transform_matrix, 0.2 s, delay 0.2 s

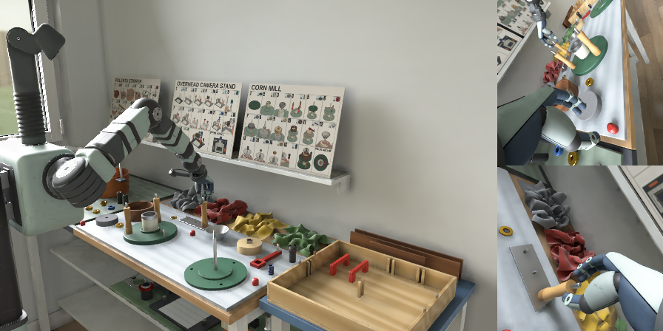R 623 -32 128, 0 0 -100, 94 35 0, 30, tips 13 19 104, 20 62 105, 5 62 104, -8 34 55. L 317 353 108, 1 0 -100, -71 70 -1, 40, tips 12 -13 104, 20 -66 105, 5 -66 105, -8 -34 55. Base. Camera -375 -1211 657, 70 66 -25, 68 -73 -1
right matrix: -0.352 0.936 -0.001 0.623 0.936 0.352 0.001 -0.032 0.002 -0.001 -1.000 0.128; gripper: 0.030; thumb: 0.013 0.019 0.104; index: 0.020 0.062 0.105; middle: 0.005 0.062 0.104; ring: -0.008 0.034 0.055
left matrix: -0.701 -0.714 0.006 0.317 -0.714 0.701 -0.001 0.353 -0.003 -0.005 -1.000 0.108; gripper: 0.040; thumb: 0.012 -0.013 0.104; index: 0.020 -0.066 0.105; middle: 0.005 -0.066 0.105; ring: -0.008 -0.034 0.055
base: 0.000 0.000 0.000

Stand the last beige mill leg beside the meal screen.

right matrix: -0.344 0.939 -0.001 0.623 0.939 0.344 0.001 -0.032 0.001 0.000 -1.000 0.108; gripper: 0.031; thumb: 0.012 0.017 0.105; index: 0.020 0.061 0.106; middle: 0.005 0.060 0.105
left thumb: 0.012 -0.012 0.104; ring: -0.008 -0.034 0.056
